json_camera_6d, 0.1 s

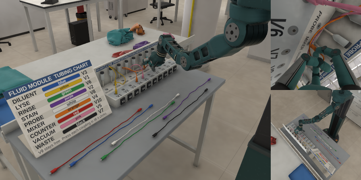R 66 -170 1457, -59 22 78, -46 -88 -10, 15, tips 0 30 105, 8 4 149, -7 4 149. Base. Camera 1625, 0 -84 -54
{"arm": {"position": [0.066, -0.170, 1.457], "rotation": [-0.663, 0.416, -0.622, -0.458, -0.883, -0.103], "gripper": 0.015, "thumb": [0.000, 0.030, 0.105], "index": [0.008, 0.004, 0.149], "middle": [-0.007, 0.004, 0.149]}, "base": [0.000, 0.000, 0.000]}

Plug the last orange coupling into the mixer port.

{"arm": {"position": [0.065, -0.168, 1.466], "rotation": [-0.663, 0.410, -0.626, -0.458, -0.884, -0.095], "gripper": 0.001, "thumb": [0.000, 0.030, 0.105], "index": [-0.002, 0.000, 0.143], "middle": [0.003, -0.001, 0.142]}, "base": [0.000, 0.000, 0.000]}
